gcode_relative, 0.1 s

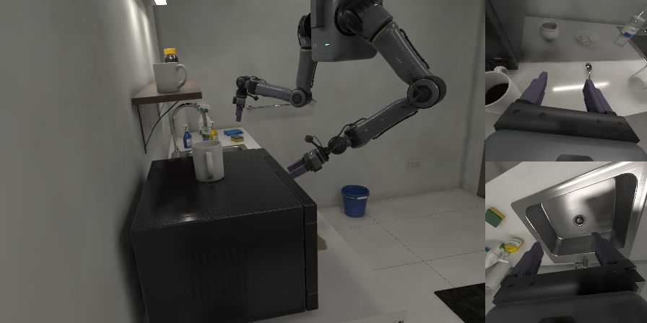R 379 -583 1164, 20 -21 -96, 14 97 -18, 94. L 289 168 1046, 83 -23 -50, -27 -96 0, 70. Base. Camera 663 1402 1509, -14 -94 -30, -98 17 -8

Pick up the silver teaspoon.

M100 (base) 12.2 -23.8 0.0
